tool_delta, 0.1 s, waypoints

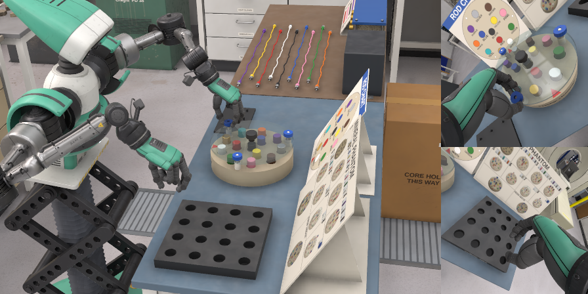R -166 858 1258, 0 100 0, 98 0 -19, 31, tips 15 24 124, 23 70 125, 6 70 125, -10 40 66, -22 39 59. L -25 943 1714, -1 100 1, -93 -1 36, 20, tips 17 -30 124, 24 -65 125, 6 -65 125, -9 -40 58, -21 -40 53. Base. Camera 1039, -3 52 86, 100 5 0

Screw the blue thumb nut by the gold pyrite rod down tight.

R500500500500500500499t500500500i501500500m500500500r500500500l500500500 L501500499501500577485t499484495i498510496m500508497r499499498l500499499 B500499500
